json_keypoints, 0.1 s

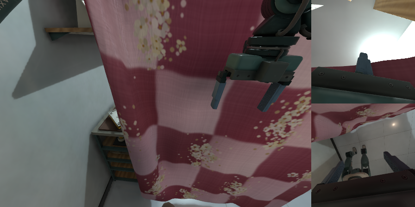R 373 -184 1259, 0 0 -100, 0 -100 0, 110. L 609 231 1576, 96 -24 15, -15 3 99, 0. Base. Head 6 31. Camera 119 9 1406, 85 9 -52, 10 -99 0
{"right": {"points": [373.5, -184.3, 1379.1, 373.4, -119.3, 1259.1, 373.4, -249.3, 1259.1]}, "left": {"points": [494.0, 259.6, 1557.9, 607.4, 230.9, 1586.3, 610.4, 230.2, 1566.6]}, "base": [0.0, 0.0, 0.000], "head": [0.100, 0.548]}

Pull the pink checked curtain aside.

{"right": {"points": [373.3, -184.6, 1379.1, 373.3, -119.6, 1259.1, 373.3, -249.6, 1259.1]}, "left": {"points": [487.9, 289.4, 1556.9, 603.2, 269.6, 1585.3, 606.3, 269.2, 1565.6]}}
